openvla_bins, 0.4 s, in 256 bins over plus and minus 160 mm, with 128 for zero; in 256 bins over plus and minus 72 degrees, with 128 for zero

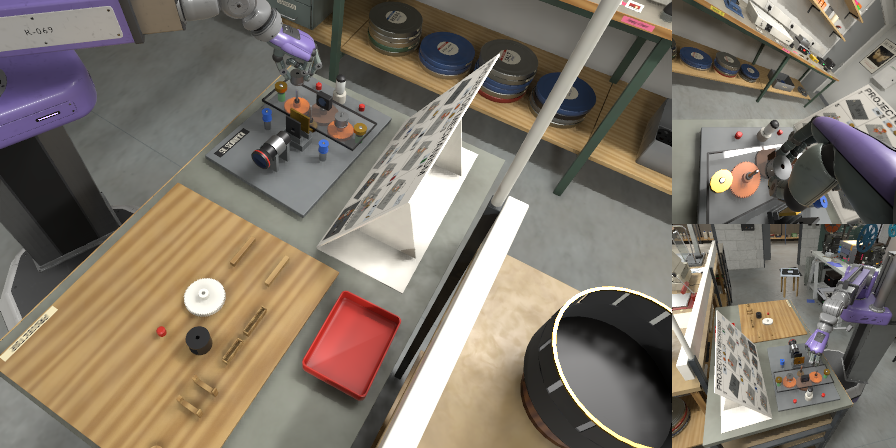R -85 -329 1072, -6 55 83, 98 -11 15, 25, tips 15 27 122, 23 66 123, 6 67 122, -8 29 65, -17 31 56. Base. Camera 842, 6 -56 -83

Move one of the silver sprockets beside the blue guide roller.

142 176 84 127 130 131 27 128 128 128 128 128 128 128 128 128 128 128 128 128 128 128 128 128 128
